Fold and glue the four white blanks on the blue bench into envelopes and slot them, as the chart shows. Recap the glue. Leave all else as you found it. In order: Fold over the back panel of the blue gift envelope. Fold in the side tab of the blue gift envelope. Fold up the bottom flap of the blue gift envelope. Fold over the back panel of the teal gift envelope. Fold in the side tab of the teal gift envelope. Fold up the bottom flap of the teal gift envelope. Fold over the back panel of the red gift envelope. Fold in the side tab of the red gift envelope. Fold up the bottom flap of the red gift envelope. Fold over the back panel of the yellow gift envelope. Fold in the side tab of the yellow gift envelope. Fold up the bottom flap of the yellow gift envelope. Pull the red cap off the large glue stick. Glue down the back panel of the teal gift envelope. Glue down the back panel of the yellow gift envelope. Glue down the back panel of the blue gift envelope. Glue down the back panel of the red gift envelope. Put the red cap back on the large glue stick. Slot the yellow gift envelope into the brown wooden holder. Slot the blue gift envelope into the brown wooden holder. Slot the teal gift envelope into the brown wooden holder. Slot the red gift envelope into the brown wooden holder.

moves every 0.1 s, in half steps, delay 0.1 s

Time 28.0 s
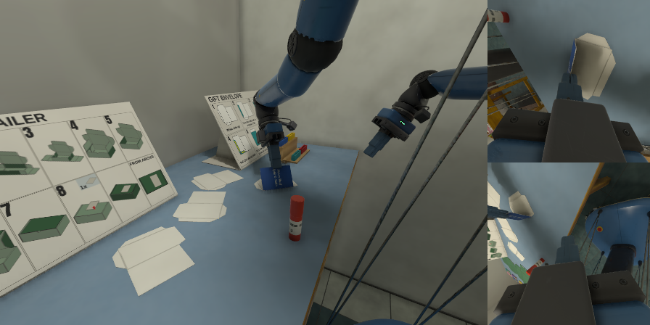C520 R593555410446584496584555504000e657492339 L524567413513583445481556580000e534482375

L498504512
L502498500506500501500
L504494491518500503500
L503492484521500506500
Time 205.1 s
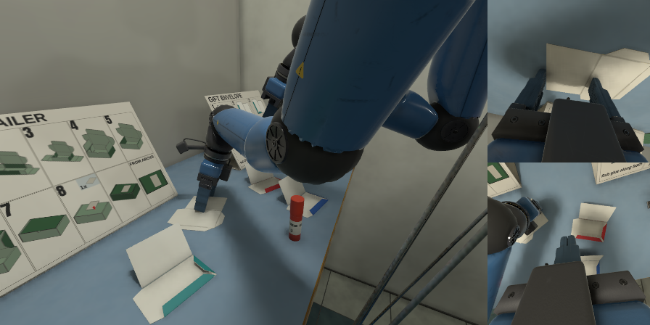C520 R513531397463589526558500581000e598523360 L472579384470595504486500401073e519515309

L499546484
hold
hold
hold
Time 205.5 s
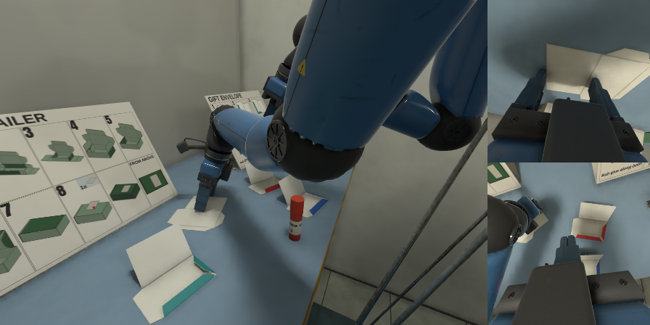C520 R513531397463589526558500581000e598523360 L472579384470595504486500401073e519515309

L499546484486500499506
hold
hold
hold
hold
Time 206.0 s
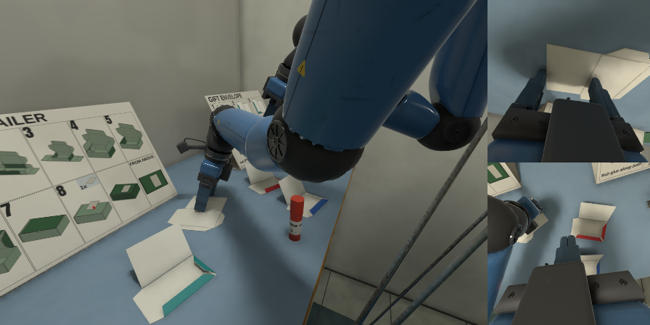C520 R513531397463589526558500581000e598523360 L472579384470595503486499401071e519514310

L499546482
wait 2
L499546482484500499500
L499544482480500500500
hold
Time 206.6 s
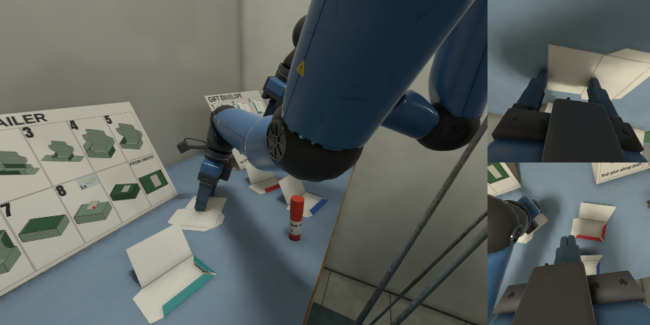C520 R513531397463589526558500581000e598523360 L472579384470595503486499401069e518514310

hold
hold
L499546475484500499507
L497546473
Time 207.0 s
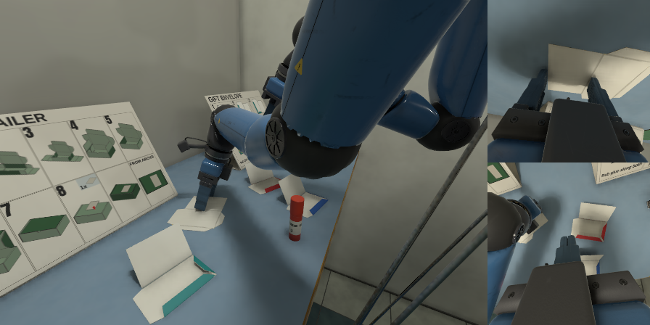C520 R513531397463589526558500581000e598523360 L472579384469595502486498401069e519514310

hold
hold
L500546480488500498500
L500548480492500499500
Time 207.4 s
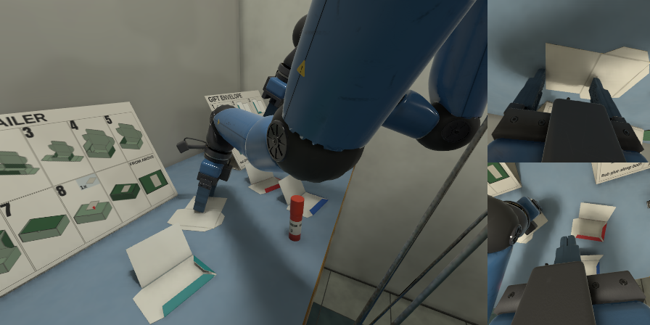C520 R513531397463589526558500581000e598523360 L472579383469595503486499401076e519515308

L500546480
L500546480488498498500
hold
hold
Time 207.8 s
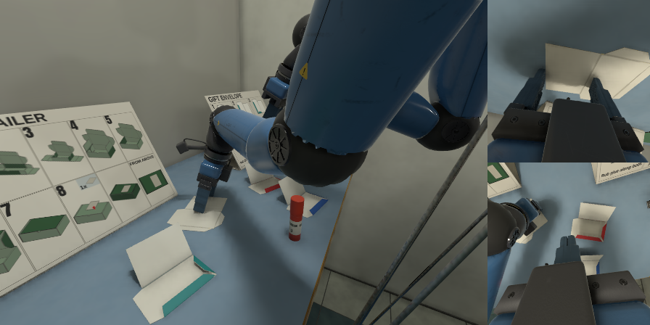C520 R513531397463589526558500581000e598523360 L472579383470595504486500401075e519515308

L499546482488500498497
L499546482488500498507
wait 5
L500534488498500498500
L501522494511500496500
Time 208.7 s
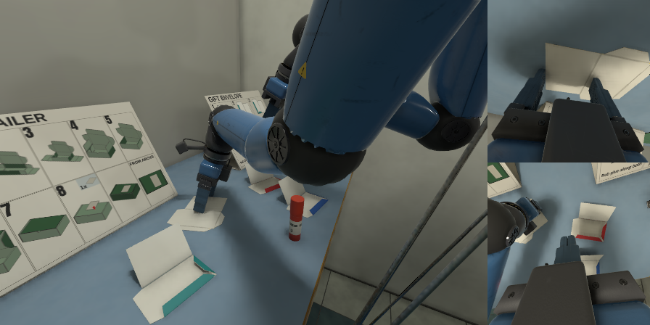C520 R513531397463589526558500581000e598523360 L472579383470595505486500401075e519515308

L501514494523498494500
L501510494536498493500
L501506492540500493500
L501506492540500493500
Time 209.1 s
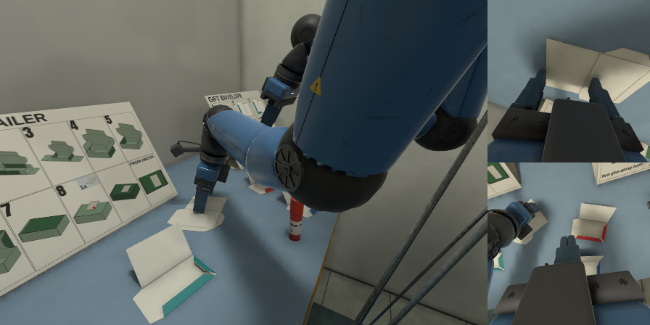C520 R513531397463589526558500581000e598523360 L472577382474594524486521403072e521519297

L500506490540500493500
L500506488542500492500
L499508485542500492500
L497510483538498493500
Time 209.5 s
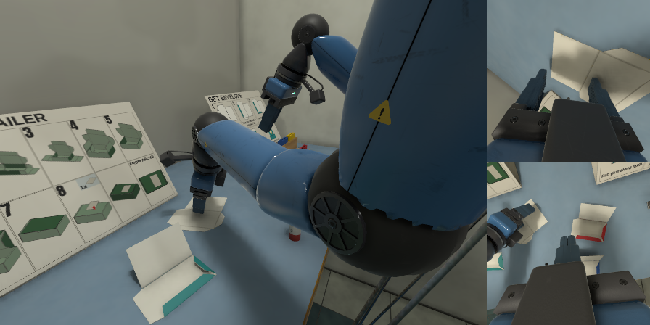C520 R513531397463589526558500581000e598523360 L471574381478583551487549414070e526522284

L499514485523498496500
hold
hold
L499522494498500498500
